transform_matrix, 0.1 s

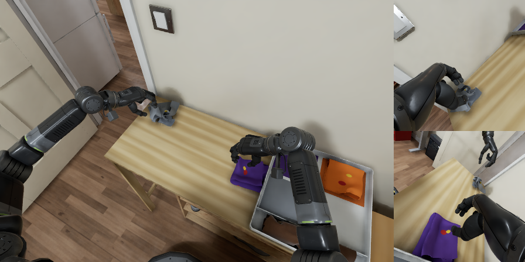R 555 -69 930, -1 9 -100, -3 100 9, 32, tips 15 23 124, 24 70 125, 7 70 125, -10 40 66, -21 39 60. L 573 333 992, 29 -20 -94, -88 33 -34, 33, tips 15 -23 124, 24 -71 125, 6 -71 125, -10 -40 66, -21 -39 59. Base. Camera 182 -123 1613, 50 31 -81, 47 -88 -5
right matrix: -1.000 -0.031 -0.006 0.555 -0.031 0.996 0.086 -0.069 0.003 0.086 -0.996 0.930; gripper: 0.032; thumb: 0.015 0.023 0.124; index: 0.024 0.070 0.125; middle: 0.007 0.070 0.125; ring: -0.010 0.040 0.066; little: -0.021 0.039 0.060
left matrix: -0.383 -0.878 0.286 0.573 -0.920 0.335 -0.203 0.333 0.083 -0.341 -0.936 0.992; gripper: 0.033; thumb: 0.015 -0.023 0.124; index: 0.024 -0.071 0.125; middle: 0.006 -0.071 0.125; ring: -0.010 -0.040 0.066; little: -0.021 -0.039 0.059
base: 0.000 0.000 0.000

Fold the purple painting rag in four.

right matrix: -0.997 0.083 -0.001 0.560 0.083 0.994 0.076 -0.075 0.008 0.076 -0.997 0.929; gripper: 0.034; thumb: 0.015 0.022 0.124; index: 0.024 0.071 0.125; middle: 0.007 0.071 0.125; ring: -0.010 0.040 0.065
left matrix: -0.383 -0.878 0.286 0.572 -0.920 0.335 -0.203 0.333 0.082 -0.341 -0.936 0.992
